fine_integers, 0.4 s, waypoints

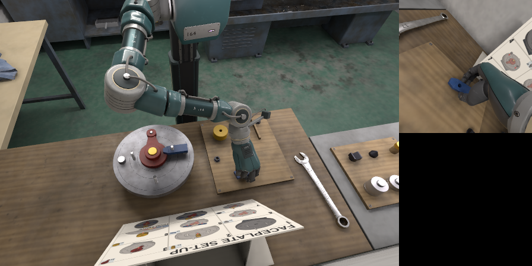R 560 42 23, 0 0 -100, 100 9 0, 24, tips 15 26 125, 24 66 126, 6 66 126, -10 40 66, -21 39 59. Base. Camera 840 -230 734, -55 19 -82, 30 95 2
56027,4159,2315,21163,23212,-38,2440,1460,2623,12488,2358,6556,12551,609,6570,12554,-961,3999,6576,-2148,3885,5920,0,0,0

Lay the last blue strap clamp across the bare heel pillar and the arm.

56032,4192,3732,21255,23090,-39,940,1660,4423,11888,2273,5742,12304,604,5715,12192,-955,3995,6022,-2037,3986,5515,20,-59,0
